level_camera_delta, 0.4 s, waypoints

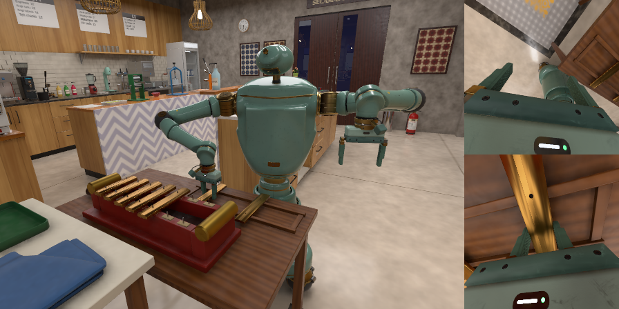R -118 538 1031, 0 100 0, -85 0 52, 44. L 427 313 817, 0 100 1, -98 -1 20, 110. Base. Camera 555, -1 32 95, 100 3 0

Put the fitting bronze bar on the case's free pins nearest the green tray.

R500477500500500501490 L500500500499500500500 B500500500
